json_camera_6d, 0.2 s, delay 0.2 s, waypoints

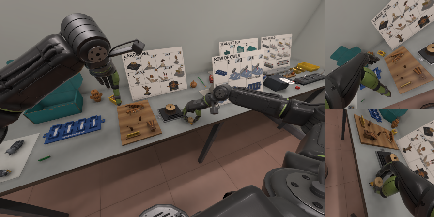R 153 60 647, 1 74 67, -93 -25 29, 26, tips 15 25 124, 24 65 126, 7 66 125, -10 40 65, -21 39 59. L -171 -59 436, 0 74 68, 37 63 -68, 96, tips 15 12 123, 21 -106 124, 4 -106 125, -13 -107 122, -28 -104 102. Base. Camera 505, 0 -73 -68
{"right": {"position": [0.153, 0.060, 0.647], "rotation": [-0.378, 0.623, -0.684, -0.926, -0.248, 0.285], "gripper": 0.026, "thumb": [0.015, 0.025, 0.124], "index": [0.024, 0.065, 0.126], "middle": [0.007, 0.066, 0.125], "ring": [-0.010, 0.040, 0.065], "little": [-0.021, 0.039, 0.059]}, "left": {"position": [-0.171, -0.059, 0.436], "rotation": [0.928, -0.251, 0.273, 0.371, 0.628, -0.684], "gripper": 0.096, "thumb": [0.015, 0.012, 0.123], "index": [0.021, -0.106, 0.124], "middle": [0.004, -0.106, 0.125], "ring": [-0.013, -0.107, 0.122], "little": [-0.028, -0.104, 0.102]}, "base": [0.000, 0.000, 0.000]}

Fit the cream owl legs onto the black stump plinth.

{"right": {"position": [0.153, 0.050, 0.639], "rotation": [-0.378, 0.623, -0.685, -0.926, -0.248, 0.285], "gripper": 0.011, "thumb": [0.016, 0.034, 0.123], "index": [0.024, 0.060, 0.125], "middle": [0.006, 0.062, 0.124], "ring": [-0.010, 0.040, 0.061], "little": [-0.020, 0.040, 0.055]}, "left": {"position": [-0.171, -0.059, 0.436], "rotation": [0.929, -0.252, 0.273, 0.371, 0.628, -0.684], "gripper": 0.096, "thumb": [0.015, 0.012, 0.123], "index": [0.021, -0.106, 0.124], "middle": [0.004, -0.106, 0.125], "ring": [-0.013, -0.107, 0.122], "little": [-0.028, -0.104, 0.102]}, "base": [0.000, 0.000, 0.000]}
